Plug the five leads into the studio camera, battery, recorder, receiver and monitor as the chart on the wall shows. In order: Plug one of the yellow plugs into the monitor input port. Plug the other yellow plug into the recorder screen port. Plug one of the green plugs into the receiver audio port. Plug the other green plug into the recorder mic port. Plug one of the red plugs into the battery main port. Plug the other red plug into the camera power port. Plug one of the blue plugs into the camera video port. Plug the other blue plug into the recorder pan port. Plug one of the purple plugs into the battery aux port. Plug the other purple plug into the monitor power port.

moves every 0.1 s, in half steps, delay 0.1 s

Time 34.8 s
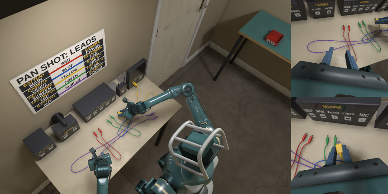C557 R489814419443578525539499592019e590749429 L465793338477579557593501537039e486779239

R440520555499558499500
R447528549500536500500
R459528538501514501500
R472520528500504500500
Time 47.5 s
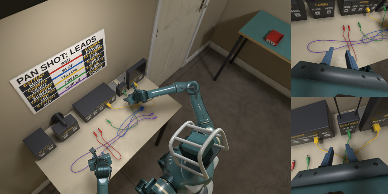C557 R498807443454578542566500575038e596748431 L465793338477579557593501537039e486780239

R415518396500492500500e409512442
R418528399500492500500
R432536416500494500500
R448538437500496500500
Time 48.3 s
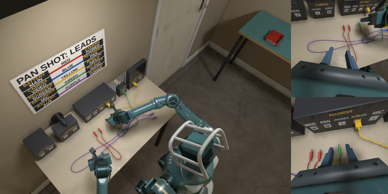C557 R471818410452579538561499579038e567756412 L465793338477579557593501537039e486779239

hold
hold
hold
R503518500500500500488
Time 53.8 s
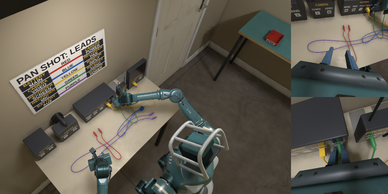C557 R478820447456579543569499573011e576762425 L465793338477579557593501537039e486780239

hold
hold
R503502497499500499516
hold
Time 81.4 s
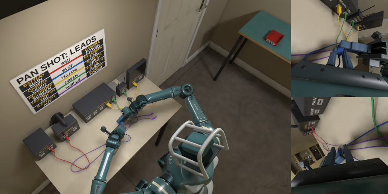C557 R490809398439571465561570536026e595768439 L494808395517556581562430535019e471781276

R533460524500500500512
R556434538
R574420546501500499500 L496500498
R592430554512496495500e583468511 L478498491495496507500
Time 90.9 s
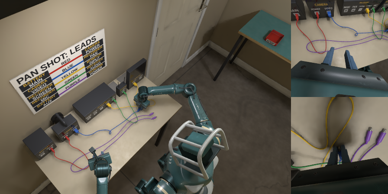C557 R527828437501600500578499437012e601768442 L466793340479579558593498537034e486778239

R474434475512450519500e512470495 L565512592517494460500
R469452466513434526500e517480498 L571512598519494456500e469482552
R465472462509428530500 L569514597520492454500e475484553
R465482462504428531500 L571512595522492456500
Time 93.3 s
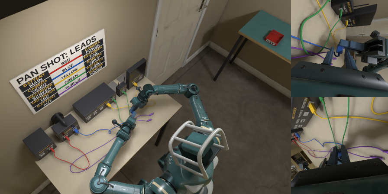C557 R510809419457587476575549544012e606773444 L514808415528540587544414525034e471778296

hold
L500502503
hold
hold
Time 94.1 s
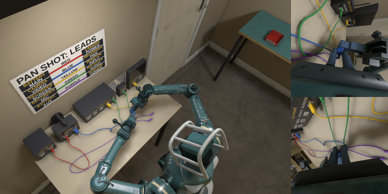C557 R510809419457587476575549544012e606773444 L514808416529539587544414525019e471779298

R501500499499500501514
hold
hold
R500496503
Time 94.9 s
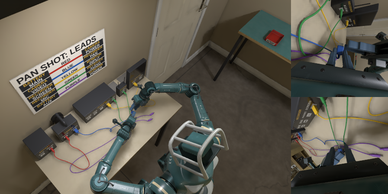C557 R514801422457587476575549544038e610770444 L514808416528540587544414525019e471779298

R568420533509494498500 L478498493492496512500
R582440539521486497500 L452496487485492525500
R593472548536478497500e571478500 L419494479474486540500
R598502554548470499500e588496501 L396498476465482551500
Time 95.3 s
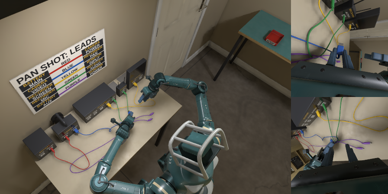C557 R528788429459590483572544553038e618766445 L507808414519549585553422533019e472776297

R602516555555464504500 L387502474459480556500e517430506
R600516553555462510500 L388512472458480555500e519442521
R601514551553460517500 L388522472455480552500e521452532
R600514550550458519500 L389532474455480549500e521464543
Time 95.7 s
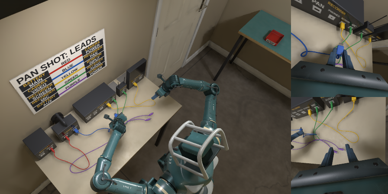C557 R549791441455589508553519583038e639768444 L483810409484572567570461559019e475763298

R583512540540464517500 L396538487460484542500e519482553
R560508530529472514500 L400544500467486535500e517500560
R530506516515484508500 L424544515481492520500
L451536526491496508500
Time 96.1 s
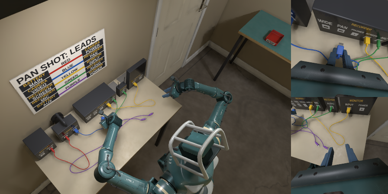C557 R565793449441579519529499596038e666779435 L460819407455579542568500573019e479760311

L471520524
L481506518
L487498512
L490500509
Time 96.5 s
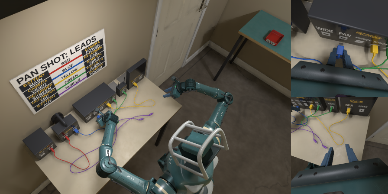C557 R565793449441579518529499596038e666779435 L456821411455579541568501573019e480762315

L494500508
L497500506
hold
hold
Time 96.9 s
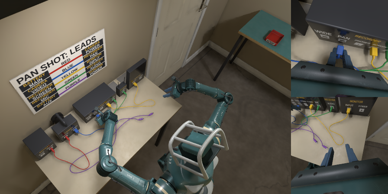C557 R565793449441579518529499596038e666779436 L455822413455579541568501573019e480763316

hold
L497498503
L495498507
L494500508
L495502507
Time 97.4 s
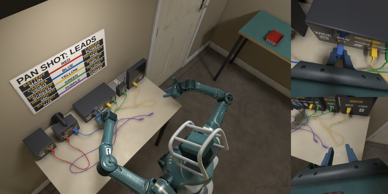C557 R565793449441579518529499596038e666779436 L454821414455579541568501573019e480763317

L494500505
L493500507
L494500508
L492500510501500501500
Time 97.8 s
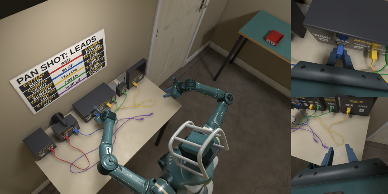C557 R565793449441579518529499596038e666779436 L453822415455579541568501573019e481764318

L490500509
L487500512
L485500513
L484500512
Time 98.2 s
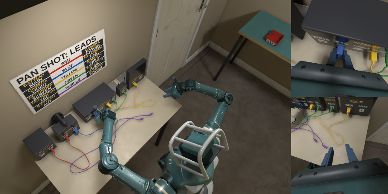C557 R565793449441579518529499596038e666779435 L452822416455579541568501573019e481765319

hold
L488500508
L494500505
L500500500
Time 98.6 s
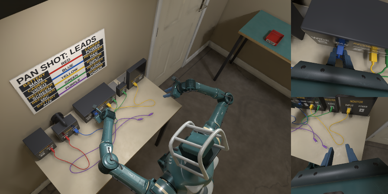C557 R565793449441579519529499596038e666779435 L452822416455579541568501573019e481765320

hold
hold
hold
L500500500500500500515
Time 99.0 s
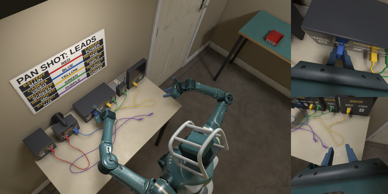C557 R565793449441579518529499596038e666779436 L451822416454579541568501573019e481765319

hold
hold
hold
hold
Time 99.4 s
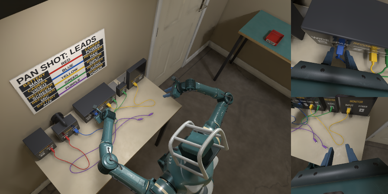C557 R565793449441579518529499596038e666779436 L452822416454579541568501573034e481765319

hold
L507488493
L519468480
L543446464500504500500
L570432452500510500500e498444445
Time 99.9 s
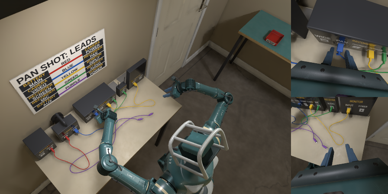C557 R565793449441579518529499596038e666779436 L454817413454579542568501573034e481763317

L596442466500530500504
L619470497499556499500
L628496521499576499500
L632504531499584499500
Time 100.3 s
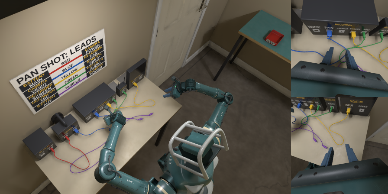C557 R565793449441579518529499596038e666779435 L476807409468579553586501551038e480755307

L633506536500586500500
L636504539500588500500
L633504538499586499500
L634506537499586499500
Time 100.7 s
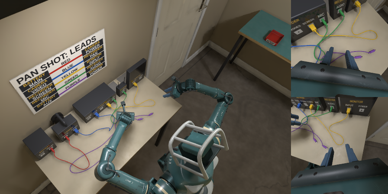C557 R565793449441579518529499596038e666779436 L507808417510579560598501483038e479762312

L636510533501586499500
L636514530501584499500
L622522527501576499500
L598534521500560500500
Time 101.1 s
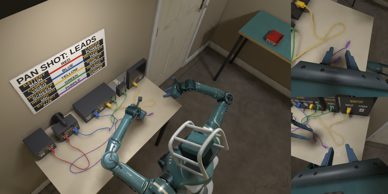C557 R565793449441579518529499596038e666779436 L532811422540579546575501434038e483770325

L567536514500542500500
L542530510501526499500
L522520507501516499500
L511512503500508500500
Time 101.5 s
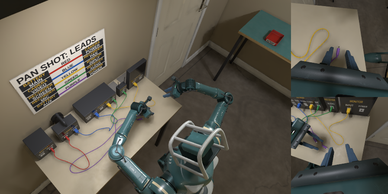C557 R565793449441579518529499596038e666779436 L545817425552579534554500416038e490779337

L504506502
hold
hold
hold
L498518504501498501488
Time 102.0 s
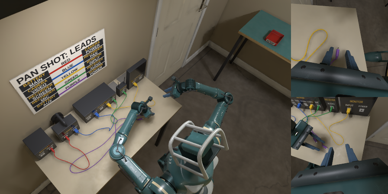C557 R565793449441579518529499596038e666779436 L546819426552579532552500415038e491780338

L498536507501496501500e499512499
L498544504e499512499
L500542500
L500532497
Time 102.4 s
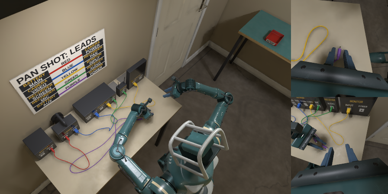C557 R565793449441579518529499596038e666779435 L545826427551579534554501416026e491782338

L500518497500500500474
L500506500
hold
hold
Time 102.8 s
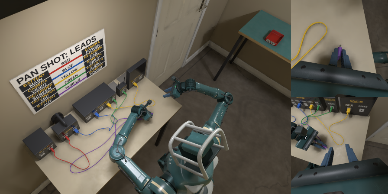C557 R565793449441579518529499596038e666779436 L545829426551579534554501416012e491784338

hold
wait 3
L499476501
L493452498500498500500
L468438483500488500500
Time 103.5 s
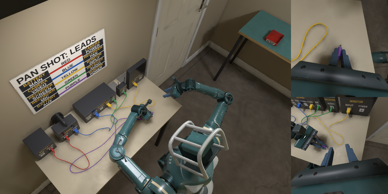C557 R565793449441579518529499596038e666779436 L545826426551579534554501416011e491783338

L441444462499480499500
L419458447500472497500
L406476439500468500500
L402486438500468500500
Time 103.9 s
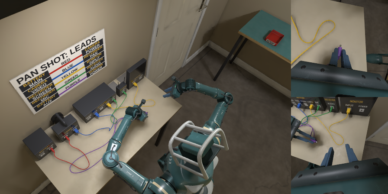C557 R565793449441579518529499596038e666779436 L529815416544579544570501428011e480775322

L404488436499468499500
L404488436499466501500
L402488438499466501500e477484407
L401488439500468500500e484484409
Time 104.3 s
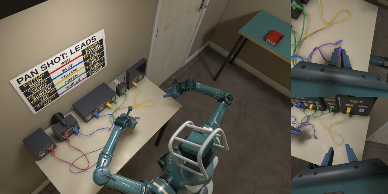C557 R565793449441579518529499596038e666779436 L511813404533579552583501445011e474774306

L399488440500468500500e490492415
L403488442500466500500
L403488442497466500500
L403488442497466500500
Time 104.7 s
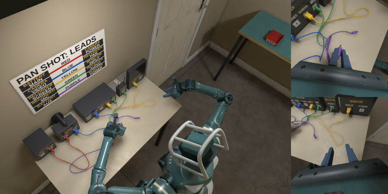C557 R565793449441579518529499596038e666779435 L490810391520578559594501467011e471772287

L402486440500466500500
L404490439500466500500
L404496436500468500500e511500438
L404504436499468501500
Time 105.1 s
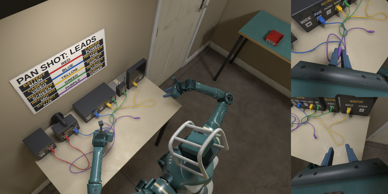C557 R565793449441579518529499596038e666779435 L470808379505579561600500491011e472773273

L402508435500466500500
L400510435500466500500
L398508436500466500500
L401506439499466501500
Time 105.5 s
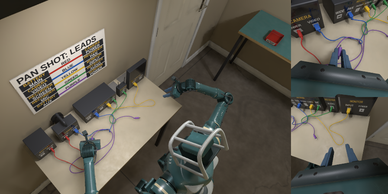C557 R565793449441579518529499596038e666779435 L448809365490579561599500516011e475775261

L402508438499466501500
L404508436499466501500
L407508436500466500500e508500482
L405508438500466500500
